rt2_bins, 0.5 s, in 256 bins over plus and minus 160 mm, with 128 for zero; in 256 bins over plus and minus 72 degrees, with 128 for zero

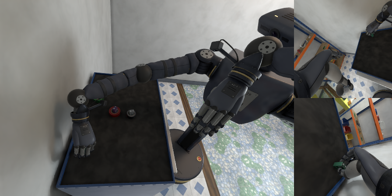R 717 -354 37, 34 -6 -94, 17 99 0, 19, tips 15 29 124, 21 62 125, 4 63 125, -13 63 122, -28 64 109. L 436 -72 319, 0 0 -100, -100 0 0, 96, tips 15 12 123, 21 -106 124, 4 -106 125, -13 -107 122, -28 -104 102. Camera 766 -86 632, -58 -35 -73, -66 74 17

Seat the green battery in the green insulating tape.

0 128 127 133 128 128 128 255 129 137 126 128 124 127 128 125 128 128 124 128 128 124 128 128 128 128 128 128 128 0 128 128 128 128 128 128 128 128 128 128 128 128 128 128 128
